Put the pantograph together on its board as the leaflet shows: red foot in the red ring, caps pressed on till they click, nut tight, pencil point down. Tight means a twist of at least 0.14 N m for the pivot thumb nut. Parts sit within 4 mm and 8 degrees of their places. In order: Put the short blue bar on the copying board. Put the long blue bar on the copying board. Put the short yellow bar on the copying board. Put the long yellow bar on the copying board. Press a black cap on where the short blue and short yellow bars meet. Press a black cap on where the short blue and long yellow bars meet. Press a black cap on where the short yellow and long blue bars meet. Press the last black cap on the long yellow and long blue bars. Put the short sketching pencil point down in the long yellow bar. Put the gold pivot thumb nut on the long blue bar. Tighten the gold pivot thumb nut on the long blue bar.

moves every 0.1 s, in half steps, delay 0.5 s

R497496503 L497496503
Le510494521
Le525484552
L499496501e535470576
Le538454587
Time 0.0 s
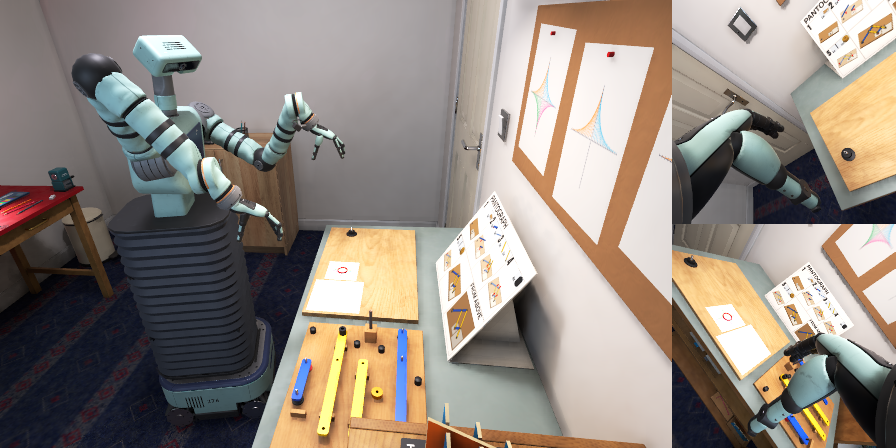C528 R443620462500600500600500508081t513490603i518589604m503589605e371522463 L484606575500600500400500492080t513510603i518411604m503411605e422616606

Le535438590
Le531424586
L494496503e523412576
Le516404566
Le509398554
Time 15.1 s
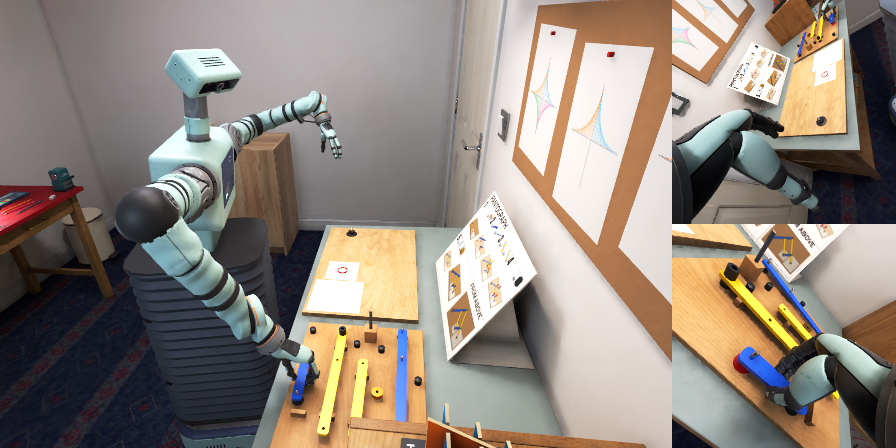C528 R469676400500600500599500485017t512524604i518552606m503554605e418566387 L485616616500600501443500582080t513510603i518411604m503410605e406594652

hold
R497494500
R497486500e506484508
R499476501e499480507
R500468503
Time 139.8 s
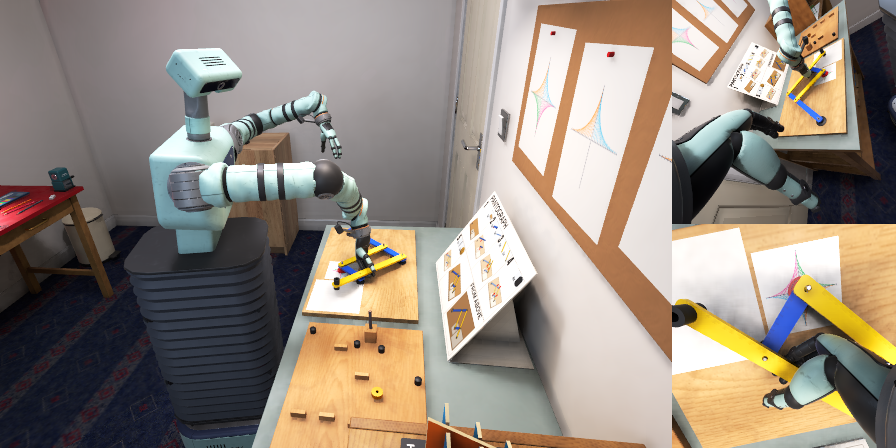C528 R514673493536548420488588547022t509514606i519549605m504549605e485585466 L485616616500600501443500582080t513510603i518411604m503410605e406593652

Rt499493498i499499500
Rt499494498i499500500
R499500499i500502500
R499504499i501502500
R500506497i501502500
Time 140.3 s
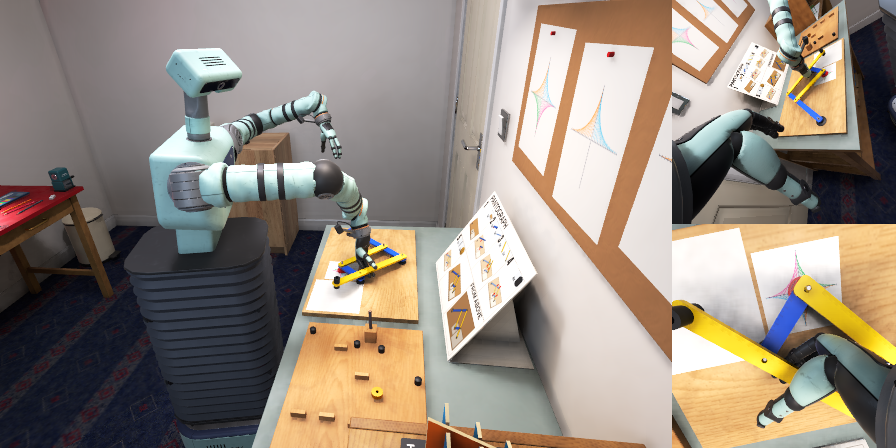C528 R514673493536548420488588547037t507498605i518546605m504549605e485585466 L485616616500600501443500582080t513510603i518411604m503410605e406593652

R499504496i501501500
R497504497i501500500
R497506497t500501500i500499500
Rm499501500
Rm499504501
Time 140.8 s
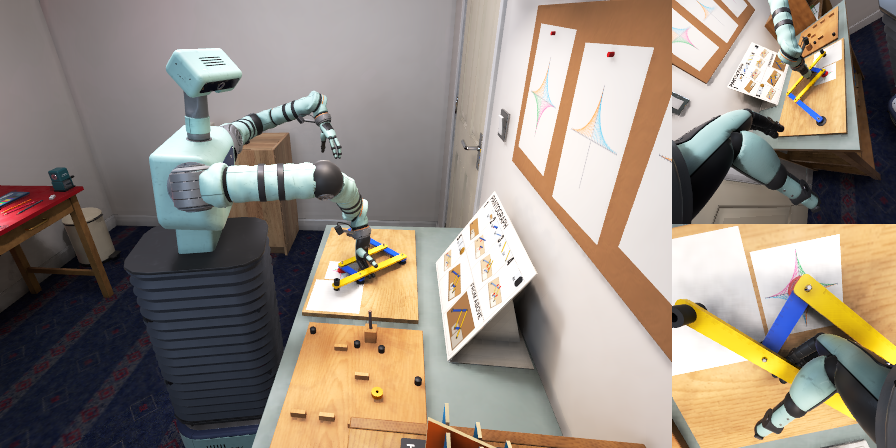C528 R514674493536548420488588547045t505491603i518548605m504549605e485585466 L485616616500600501443500582080t513510603i518411604m503410605e406593652

Rm499504501
hold
Rt500501501
R501502496507500504500m500504502
R500502494517500511500t500499500m501505502e501500473
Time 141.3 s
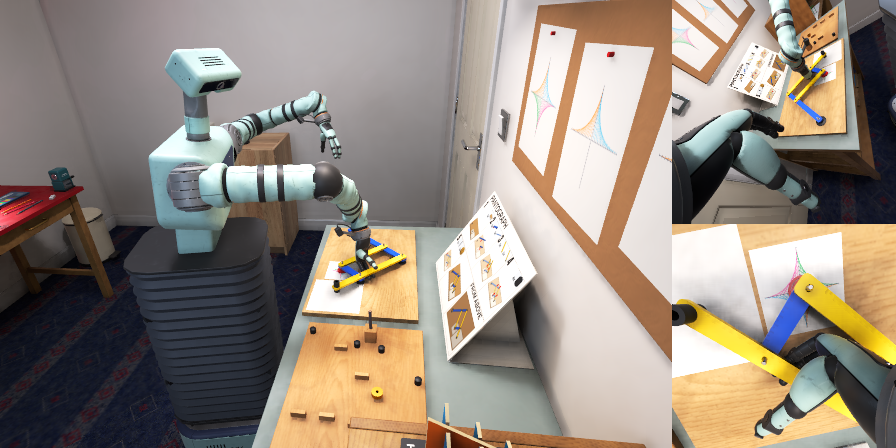C528 R514675493536548420488587548043t506491603i518548605m503546604e484587466 L485616617500600501443500582080t513510603i518411604m503410605e406593652

R499502496520500514500
R497502500521500515500m501503501
R493500504514500511500i500499500m500503501
R490500510m500504501
R489500511503500503500m499503501
R489498511507500504500m499504501
